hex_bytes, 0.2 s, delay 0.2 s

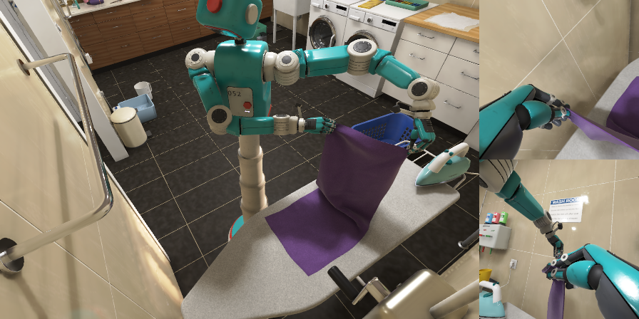R 253 538 650, 91 37 16, 39 -65 -65, 0, tips 9 27 83, 17 34 83, 2 32 85, -8 28 81, -17 30 72. L 426 534 509, -29 95 -9, -30 0 95, 0, tips 10 -30 82, 14 -36 84, 2 -29 83, -8 -29 81, -18 -30 72. Camera 1771, -6 72 69, 100 9 0

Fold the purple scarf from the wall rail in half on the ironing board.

76A775855800800800FFE8008008008008008008008008008008008008008008007BF8068D0800800800FED800800800800800800800800800800800800800800800
